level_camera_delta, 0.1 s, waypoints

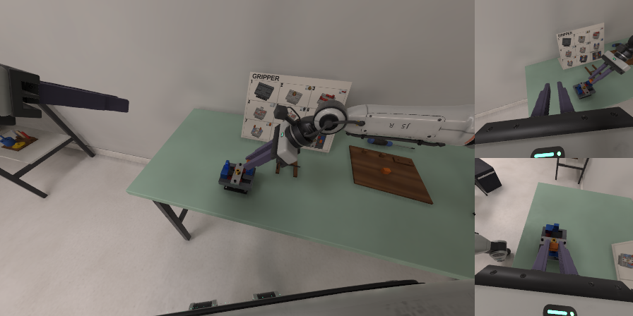R 39 392 339, -62 77 16, 24 0 97, 22. L -233 153 281, 35 58 73, 90 0 -43, 19. Base. Head -7 48. Camera 530, 0 74 67, 100 0 0

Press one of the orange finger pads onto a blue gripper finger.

R500505500500500500478 L501500500500500500500 B500500500 E500500
